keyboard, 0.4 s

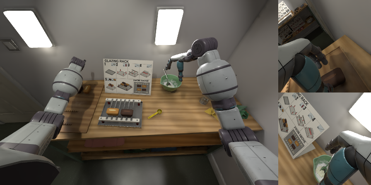R 239 445 599, 0 100 0, -43 0 90, 119, tips 21 -14 152, 30 130 154, 6 130 155. L -555 639 694, 0 100 0, 100 0 -2, 57, tips 21 -19 153, 34 -97 154, 9 -97 154. Base. Camera 726, 0 73 68, 100 0 0

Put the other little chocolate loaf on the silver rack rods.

L> d1 f22
